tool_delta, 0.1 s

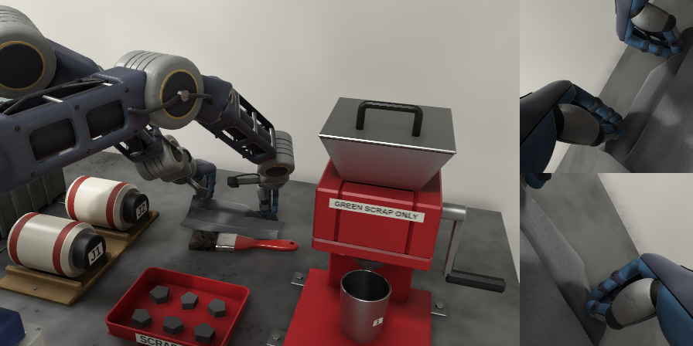R 17 568 943, 0 100 0, -4 0 100, 0, tips 14 26 103, 17 39 104, 4 38 105, -11 38 103. L -115 528 940, 4 96 28, -48 27 -84, 0, tips 12 -32 105, 18 -42 105, 3 -41 107, -10 -38 103. Camera 580, 0 45 89, 100 -1 0

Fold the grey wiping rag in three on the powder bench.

R501499503500500500499t500509498i500497499m500497498r500500500 L500500500500500500501t502484494i499509496m501507496r500500500
